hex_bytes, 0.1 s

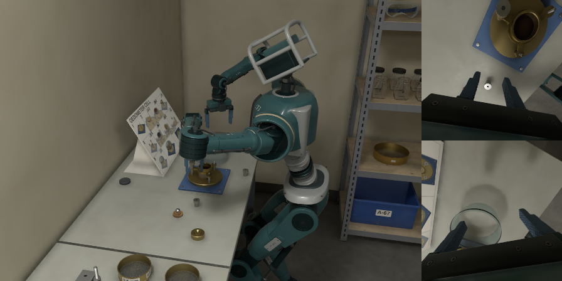R 34 849 1891, 0 100 0, 92 0 39, 110. L -73 864 1482, 0 100 0, 100 0 5, 47. Base. Camera 989, 0 45 89, 100 1 0

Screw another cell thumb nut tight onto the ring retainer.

8008008008008008000007887EA8017FD7F957C92F800800800
